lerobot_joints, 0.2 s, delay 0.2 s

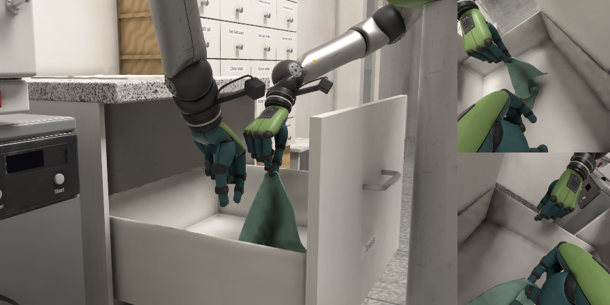R joints 53 4 -104 79 -101 38 148, 308 167 711, -8 -2 -100, -26 97 0, 0, tips 14 40 123, 16 55 124, 7 45 63, -10 43 56, -22 42 51. L joints -7 82 -55 111 91 -17 -53, 208 353 706, -16 7 -98, -48 87 14, 22, tips 15 -21 124, 15 -73 125, 6 -44 74, -10 -40 66, -22 -39 60. Camera -442 842 923, 79 -59 -17, -60 -80 0
{"right_j1.pos": 53.3, "right_j2.pos": 4.1, "right_j3.pos": -103.8, "right_j4.pos": 79.4, "right_j5.pos": -100.9, "right_j6.pos": 38.2, "right_j7.pos": 147.7, "right_grip.pos": 0, "right_thumb_x.pos": 14.5, "right_thumb_y.pos": 39.9, "right_thumb_z.pos": 122.7, "right_index_x.pos": 16.4, "right_index_y.pos": 54.7, "right_index_z.pos": 124.1, "right_middle_x.pos": 6.6, "right_middle_y.pos": 44.7, "right_middle_z.pos": 62.7, "right_ring_x.pos": -10.1, "right_ring_y.pos": 42.8, "right_ring_z.pos": 55.9, "right_little_x.pos": -21.8, "right_little_y.pos": 41.6, "right_little_z.pos": 51.2, "left_j1.pos": -6.8, "left_j2.pos": 82.0, "left_j3.pos": -55.4, "left_j4.pos": 110.7, "left_j5.pos": 90.9, "left_j6.pos": -17.4, "left_j7.pos": -53.0, "left_grip.pos": 23, "left_thumb_x.pos": 14.6, "left_thumb_y.pos": -21.0, "left_thumb_z.pos": 124.2, "left_index_x.pos": 15.4, "left_index_y.pos": -72.6, "left_index_z.pos": 125.0, "left_middle_x.pos": 6.2, "left_middle_y.pos": -43.8, "left_middle_z.pos": 73.9, "left_ring_x.pos": -9.8, "left_ring_y.pos": -40.0, "left_ring_z.pos": 65.7, "left_little_x.pos": -21.7, "left_little_y.pos": -38.7, "left_little_z.pos": 59.6}

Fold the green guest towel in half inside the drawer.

{"right_j1.pos": 53.3, "right_j2.pos": 1.6, "right_j3.pos": -103.6, "right_j4.pos": 78.9, "right_j5.pos": -101.7, "right_j6.pos": 39.0, "right_j7.pos": 149.7, "right_grip.pos": 0, "right_thumb_x.pos": 19.8, "right_thumb_y.pos": 73.2, "right_thumb_z.pos": 104.5, "right_index_x.pos": 23.8, "right_index_y.pos": 21.5, "right_index_z.pos": 103.8, "right_middle_x.pos": 6.6, "right_middle_y.pos": 44.8, "right_middle_z.pos": 62.7, "right_ring_x.pos": -10.6, "right_ring_y.pos": 42.3, "right_ring_z.pos": 56.5, "right_little_x.pos": -21.3, "right_little_y.pos": 41.5, "right_little_z.pos": 51.6, "left_j1.pos": -6.8, "left_j2.pos": 82.0, "left_j3.pos": -55.4, "left_j4.pos": 110.7, "left_j5.pos": 90.9, "left_j6.pos": -17.4, "left_j7.pos": -53.1, "left_grip.pos": 24, "left_thumb_x.pos": 14.0, "left_thumb_y.pos": -20.2, "left_thumb_z.pos": 124.3, "left_index_x.pos": 15.3, "left_index_y.pos": -72.7, "left_index_z.pos": 125.0, "left_middle_x.pos": 6.2, "left_middle_y.pos": -43.8, "left_middle_z.pos": 73.8, "left_ring_x.pos": -9.8, "left_ring_y.pos": -40.2, "left_ring_z.pos": 65.3, "left_little_x.pos": -21.5, "left_little_y.pos": -38.7, "left_little_z.pos": 59.5}
